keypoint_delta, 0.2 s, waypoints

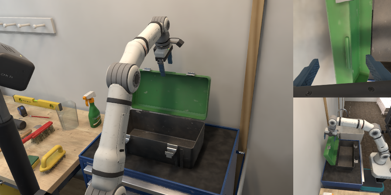R 57 487 1194, 10 97 22, -40 24 -88, 92. Camera 835, -4 47 88, 100 8 0

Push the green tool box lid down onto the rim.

R500537501
